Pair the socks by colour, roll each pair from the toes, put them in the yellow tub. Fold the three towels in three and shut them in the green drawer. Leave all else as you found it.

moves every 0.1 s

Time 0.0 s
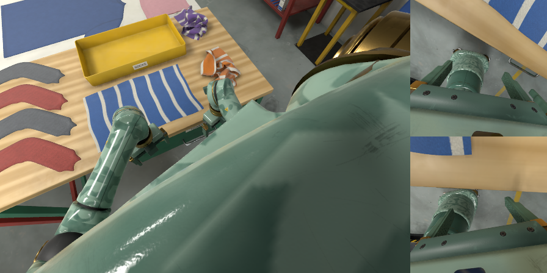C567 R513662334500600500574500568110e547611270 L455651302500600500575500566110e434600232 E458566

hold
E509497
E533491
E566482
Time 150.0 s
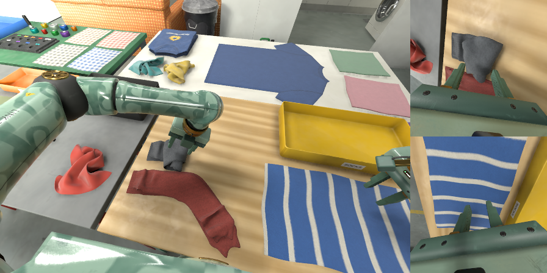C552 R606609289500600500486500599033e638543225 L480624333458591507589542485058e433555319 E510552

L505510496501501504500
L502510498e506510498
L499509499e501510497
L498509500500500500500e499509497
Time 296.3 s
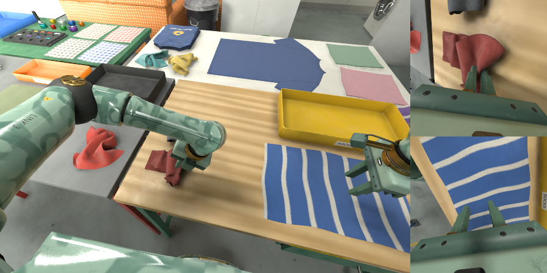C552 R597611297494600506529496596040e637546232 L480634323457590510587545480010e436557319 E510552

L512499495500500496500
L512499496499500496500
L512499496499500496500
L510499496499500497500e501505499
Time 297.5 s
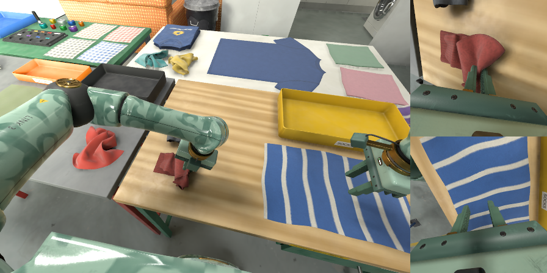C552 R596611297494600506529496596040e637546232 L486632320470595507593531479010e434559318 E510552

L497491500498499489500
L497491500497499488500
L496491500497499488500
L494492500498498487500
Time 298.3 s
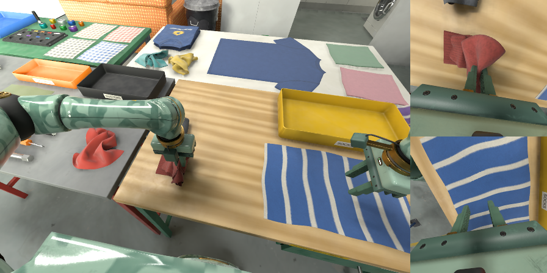C552 R597611297494600506529496596040e637546232 L481625321509600499598491484010e407560310 E510552

L490495501498498485500
L490497501498497485500
L490498501498496485500
L489499501498496485500
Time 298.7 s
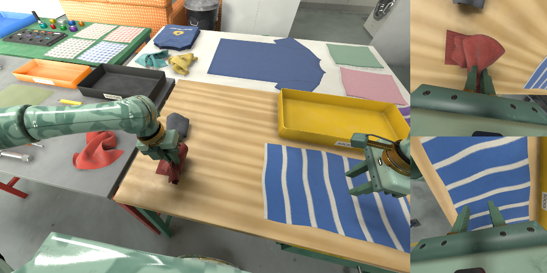C552 R597611297494600506529496596040e637546232 L477623321531595497594469489010e393561300 E510552

L488500500498497485500
L488501500499497486500
L488502501499496486500
L490503501499496487500
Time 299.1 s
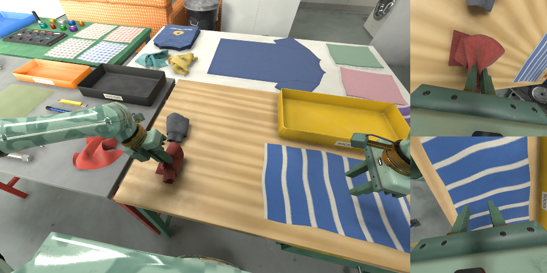C552 R597611297494600506529496596040e637546232 L472624322551586497586449494010e383561290 E510552

L491503501500497489500
L491506500500498489500
L491509500500497489500
L491511501500497490500
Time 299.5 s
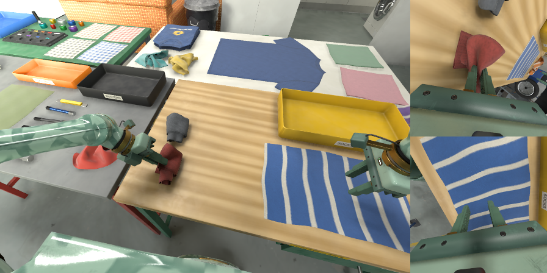C552 R597611297494600506529496596040e637546232 L468627322563578498578437498010e377561283 E510552

L492510500500498491500
L494509500500498494500
L496507500500499496500
hold
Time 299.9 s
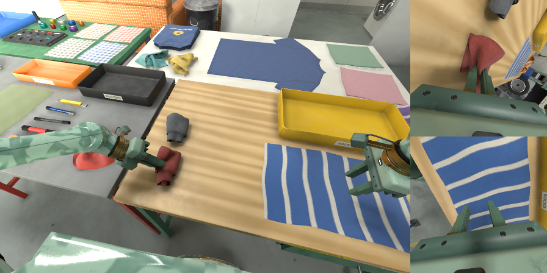C552 R597611297494600506529496596040e637546232 L465631322571571500571429499010e376562279 E510552

L500501500
hold
hold
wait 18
L503496500500499499520
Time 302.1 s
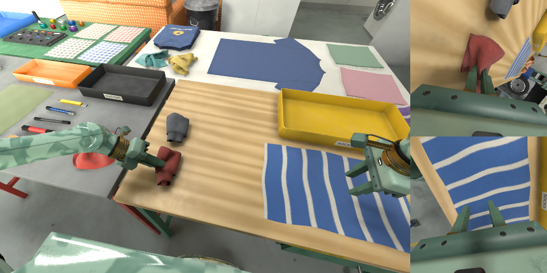C552 R597611297494600506529496596040e637546232 L466631322571571500571429500010e376563279 E510552

L506494500
L504496500500500500500
L502498499
hold
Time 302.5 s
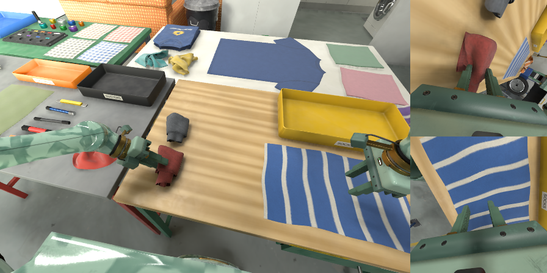C552 R597611297494600506529496596040e637546232 L467629322571571500571429500030e376563280 E510552

hold
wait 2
L494497500
L487495500
L484492499
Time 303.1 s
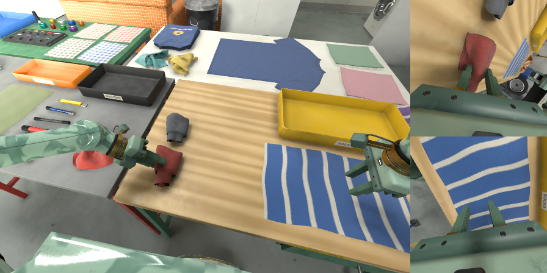C552 R597611297494600506529496596040e637546232 L464628322571571500571429500030e375561278 E510552

L484490499
L486488500500500501500
L490487500500500503500
L493485499499500508500
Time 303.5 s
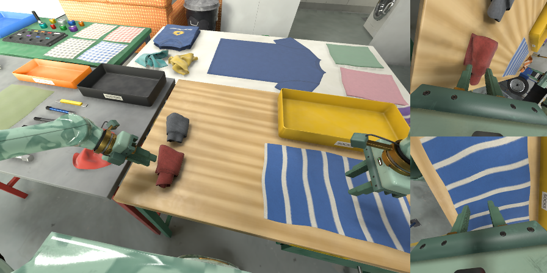C552 R597611297494600506529496596040e637546232 L459624322570571500571430500030e372556275 E510552

L494483499499500513500
L494483500500500516500
L494485500500501516500
L493488501500501515500
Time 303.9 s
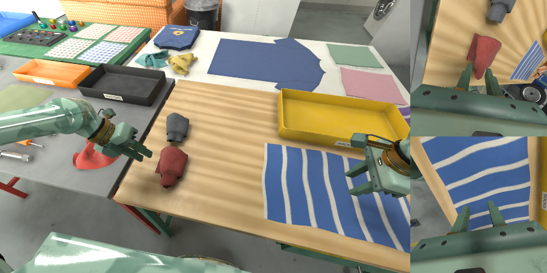C552 R597611297494600506529496596040e637546232 L455616322552586500586448500030e372552278 E510552

L492490503500502515500
L491491504500502514500
L490491505500502514500
L490491506500502514500
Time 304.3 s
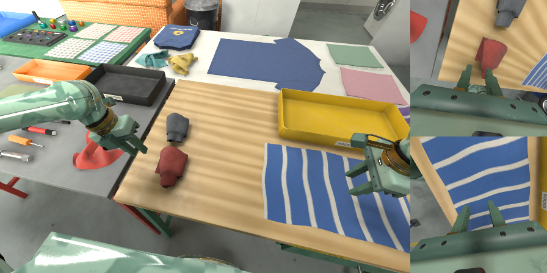C552 R597611297494600506529496596040e637546232 L452613324534594500594466498030e375551283 E510552

L491492507500503513500
L491493506500502512500
L492494506500502510500
L494496505500501508500
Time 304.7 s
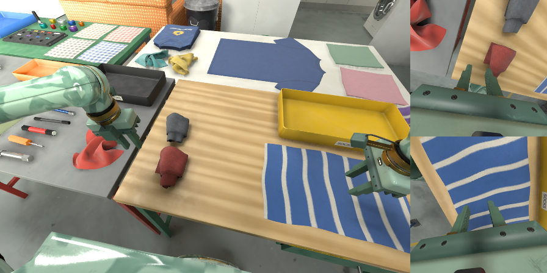C552 R597611297494600506529496596040e637546232 L447609327514599499599486494030e378551288 E510552

L496498503500501506500
L498499501
hold
hold
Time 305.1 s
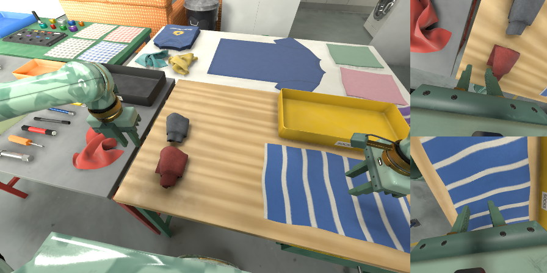C552 R597611297494600506529496596040e637546232 L446608328509600499599491493030e380550290 E510552

R495500501500503500540 L507501509503500501540
R489500502501507501540 L514503518505499501540
R485500503501510501540 L519504524506499502540
R483500504501511501528e498500511 L520505527507499502540
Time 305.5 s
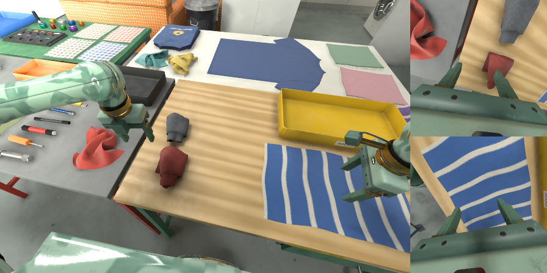C552 R592611297494600508538495592084e636547234 L452610335507600505600494493071e385553296 E510552

R480499504501512502500 L522506529508499502535
R479499504501513502500 L523506529508499502500
R478500505501514501500 L522506528509499502500
R477499505501514501500 L520506526509499502500
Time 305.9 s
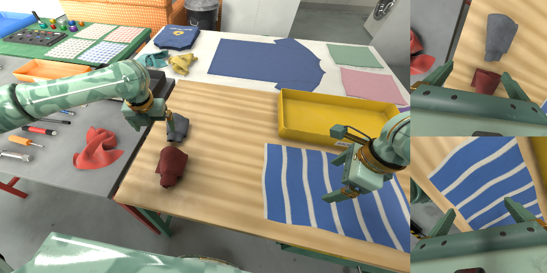C552 R583611300493599510556495583108e635548241 L461613348503599517600498494106e395557304 E510552

R477499505501514502500 L516506521508500501500
R477499505502514502500 L513506517507500501500
R476499505503515502500 L512507514507500500500
R475500505503516502500 L511508512507500500500
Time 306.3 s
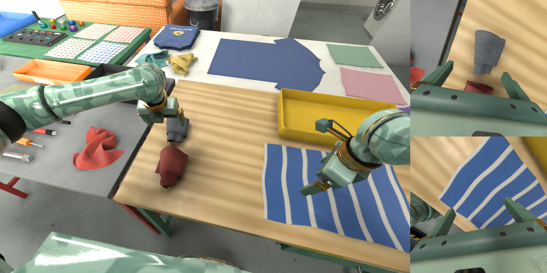C552 R573611302494599515574495568108e632550249 L468616356502596527600500495106e403560308 E510552

R474500506503516501500 L509508511507500500500
R473499506503516501500 L509508510507500499500
R474499506503516502500 L508509509506500499500
R475499506503515502500 L507508508505500500500
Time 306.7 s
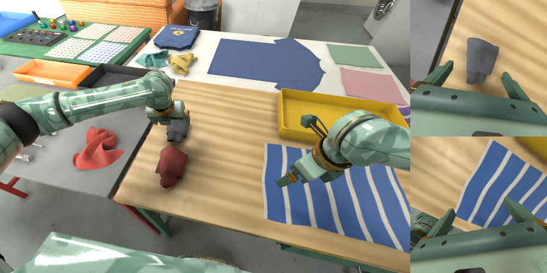C552 R563611305496598520587493550108e626553259 L472619360502594535600500495106e406564308 E510552

R478499505503514501500 L505508507504500500500
R481500504502512501500 L504510506503500500500
R484500503502509501500 L503510504
R487499502502507501500 L501510504501500500500
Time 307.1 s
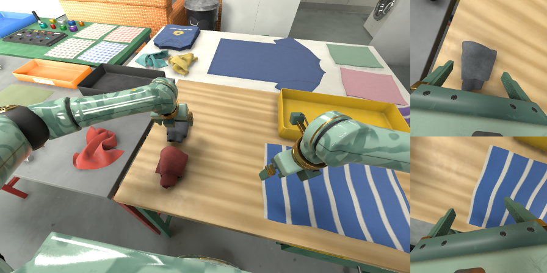C552 R553611307499597524595493530108e620554268 L474624364502592540600500495106e409567308 E510552

R488499502502506501500 L500511503
R489499502501505501500 L500512503
R490499502501505501500 L500512503
R490500502501505501500 L500512502
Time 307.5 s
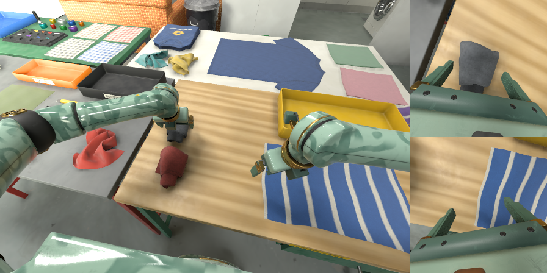C552 R548611309500596526598494521108e617555272 L474630365502592540600500495106e410569308 E510552

R491500501501504501500 L500512502
R492499501501503501500 L500512502
R494499501501503500500 L500510501
R495500501500503500500 L500509501
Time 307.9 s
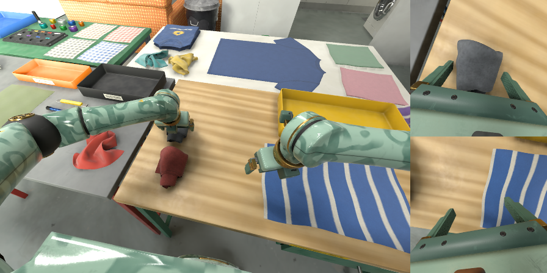C552 R544611309501596528599495515108e613555275 L474635366502592540600500495106e412571307 E510552

R496500500 L500507500
R498499500 L499505500
R499499500
L500500500
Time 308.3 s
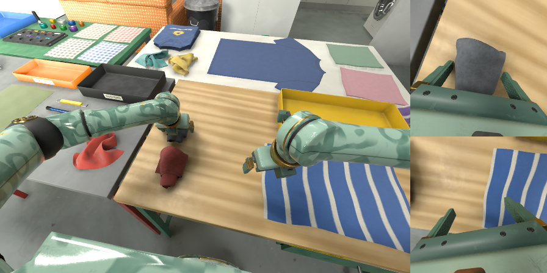C552 R543611310501596527599495514108e612555277 L474638367502592540600500495106e412573307 E510552

hold
hold
L500500500500500500469
hold
hold
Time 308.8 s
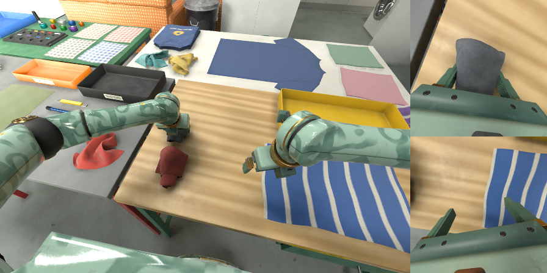C552 R543611310501596527599495514108e612555277 L474638367502592540600500495075e412573307 E510552

hold
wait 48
L500500500501500500490
L500500500501500500490
L500500500500500500490
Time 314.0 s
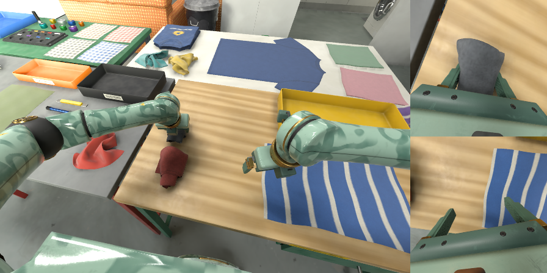C552 R543611310501596527599495514108e612555277 L474638367502591541600500495065e412573307 E510552

L500500500500500500490
L500500499500500500490
hold
hold
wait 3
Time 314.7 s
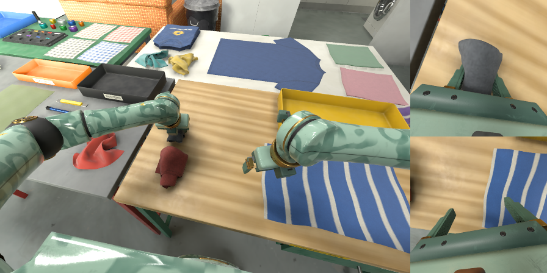C552 R543611310501596527599495514108e612555276 L474638367502591541600500495051e412573307 E510552

L500500500500500500490
L500500500500500500490
L500500500500500500490
L500500500500500500492
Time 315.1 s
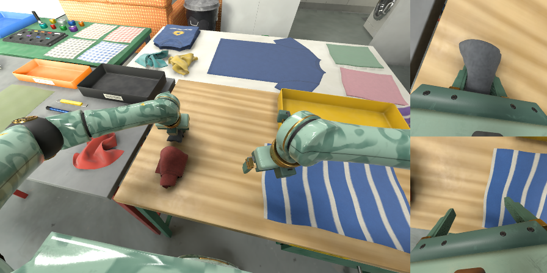C552 R543611310501596527599495514108e612555276 L474638367502591541600500495034e412573307 E510552

hold
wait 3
L500497500
L500495500
L500493500
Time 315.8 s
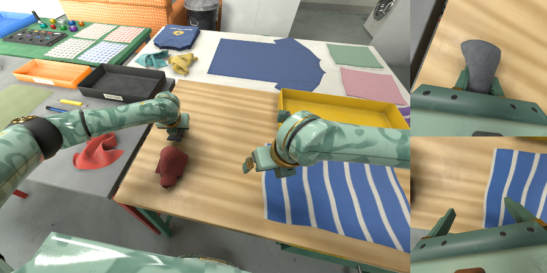C552 R543611310501596527599495514108e612555276 L474637367502591541600500495034e412572307 E510552

L499492499
L500491499
L501491500
L500491500
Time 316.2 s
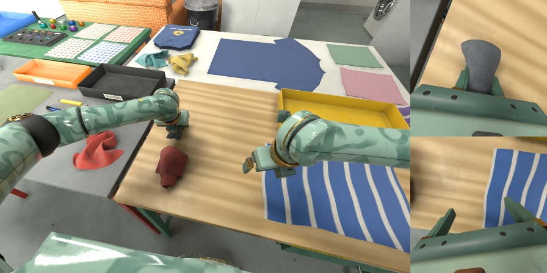C552 R543611310501596527599495514108e612555276 L474633367502591541600500495033e411571307 E510552

L500492500
L500493500
L500495500
L500497499
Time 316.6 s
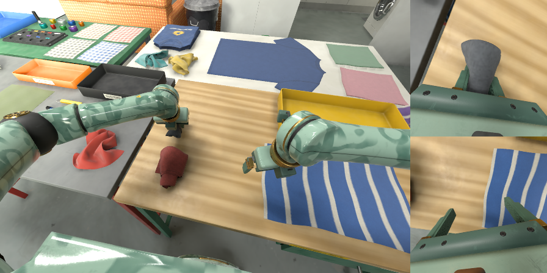C552 R543611310501596527599495514108e612555276 L474630367502591541600500495033e411570308 E510552

hold
hold
hold
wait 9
R493500501501502500500 L496491502e496492502
